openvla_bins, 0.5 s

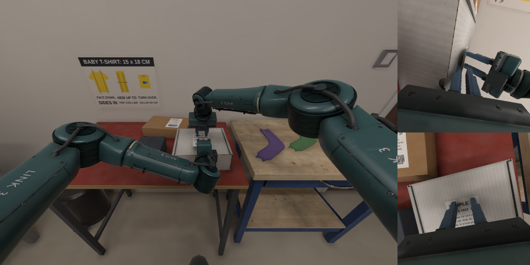R 14 4 623, -1 59 81, 100 -1 2, 30. L 15 49 545, -2 -34 94, -1 -94 -34, 10. Base. Head 0 32. Camera 430, 0 -85 -52

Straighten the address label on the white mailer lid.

128 128 128 128 128 128 71 128 133 108 128 128 128 24 128 128 128 128 128
